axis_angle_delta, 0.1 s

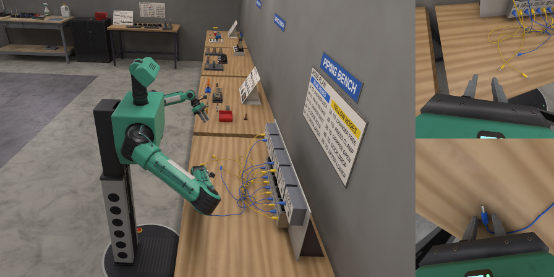R 368 -80 16, 6 6 -100, 74 -67 0, 33. L 382 554 217, 56 -27 -79, -44 -90 0, 33. Base. Camera 387 -1402 1184, 1 87 -50, 100 1 3

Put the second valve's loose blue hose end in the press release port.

right position: 0.0 0.0 -0.5; rotation: -0.11 0.15 0.98 0.4
left position: 0.0 0.0 0.0
